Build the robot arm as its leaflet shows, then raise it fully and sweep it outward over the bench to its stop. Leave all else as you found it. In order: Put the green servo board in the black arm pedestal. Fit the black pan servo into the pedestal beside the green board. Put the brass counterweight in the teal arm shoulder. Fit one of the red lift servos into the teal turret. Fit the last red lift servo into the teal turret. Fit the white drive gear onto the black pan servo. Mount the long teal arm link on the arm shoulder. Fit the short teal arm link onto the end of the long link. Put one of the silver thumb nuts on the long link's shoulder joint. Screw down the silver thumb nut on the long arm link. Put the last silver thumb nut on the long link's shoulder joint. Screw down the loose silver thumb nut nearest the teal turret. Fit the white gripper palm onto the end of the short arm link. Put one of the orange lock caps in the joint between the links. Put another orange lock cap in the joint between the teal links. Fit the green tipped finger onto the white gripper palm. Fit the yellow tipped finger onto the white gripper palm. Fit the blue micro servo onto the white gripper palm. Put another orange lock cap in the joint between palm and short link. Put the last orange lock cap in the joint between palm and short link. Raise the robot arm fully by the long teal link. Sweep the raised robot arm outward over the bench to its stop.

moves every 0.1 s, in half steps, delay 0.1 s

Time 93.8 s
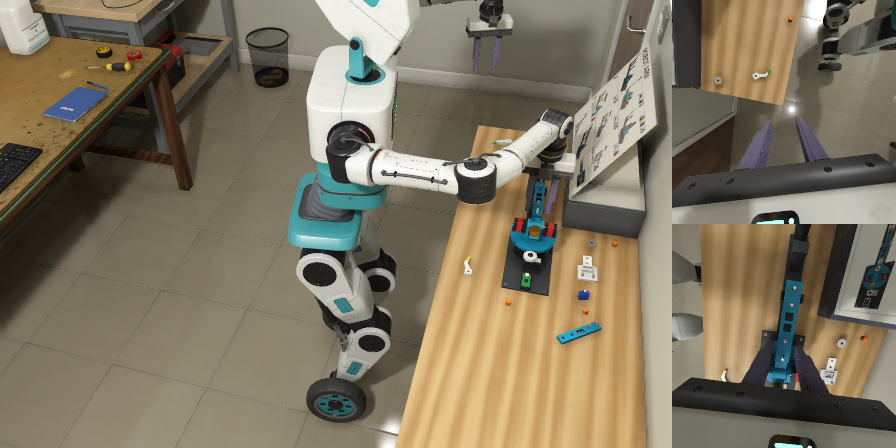C542 R620787580500600500596500472040e565720528 L604761716500600500400500495044e543716753

R498480502
R499466494
R502456482500502500500
R502462451500512500500
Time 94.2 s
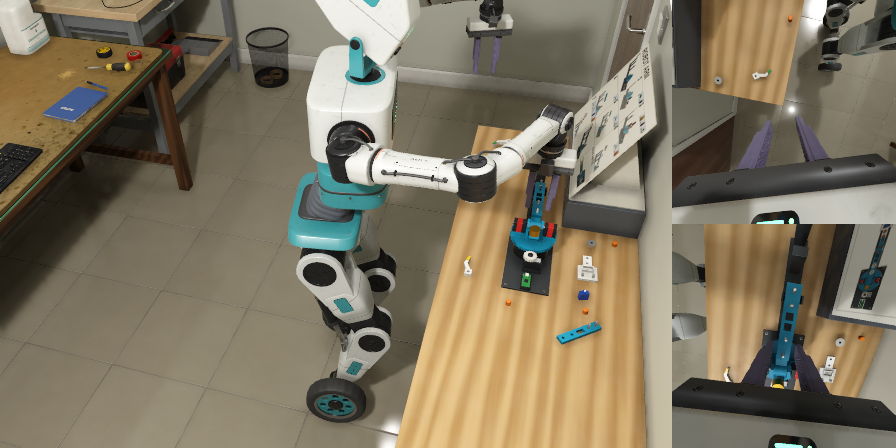C542 R620783580500600500596500472040e565718528 L604761716500600500400500495044e543716753

R500482415500528500500e471488455
R499500389500538502500e464496446
R501510381500538502500
R503516383500536500500
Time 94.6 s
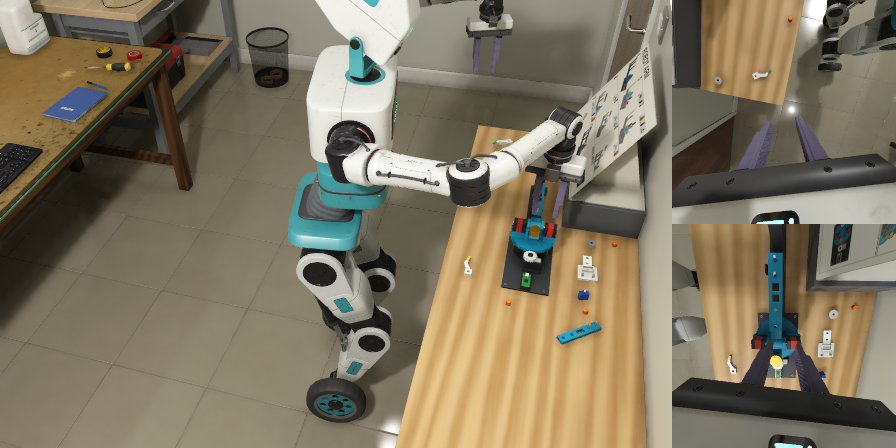C542 R621778563500600500589500455040e559716519 L604761716500600499400500495044e542716753

R505522385498534500500
R503524385498534500500
R499526387498532500500
R499526387500532500500
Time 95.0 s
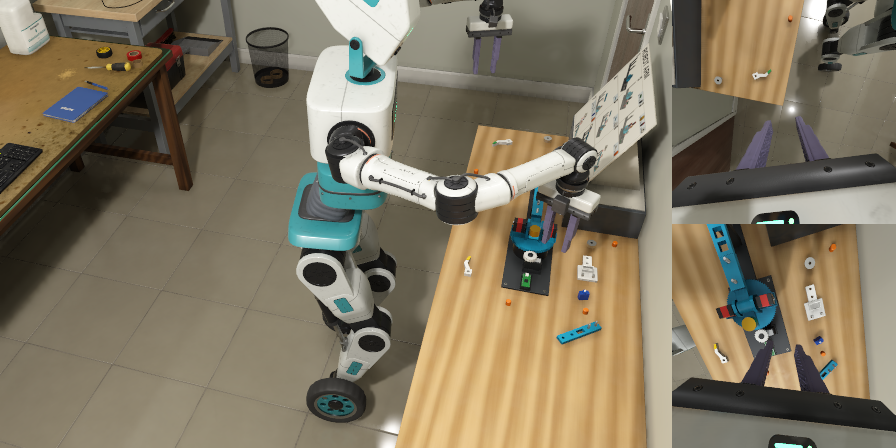C542 R622782538500600500574500433040e552719510 L604761716500600499400500495044e542716753

R503528387500534500500
R505534389498534500500
R504538393498536498500
R501542403498532498500
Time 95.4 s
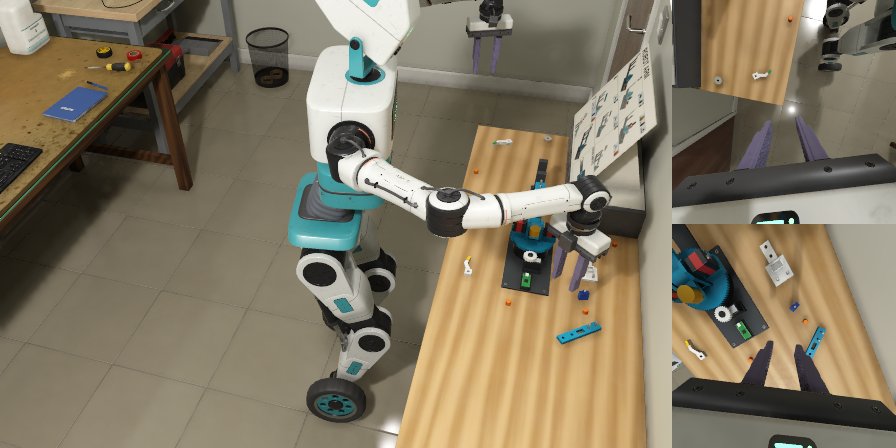C542 R622789513499600500555501416040e548723505 L604761716500600500400500495044e542716753

R499542418498524498500
R499540442498514500500
R500534468
R501528488
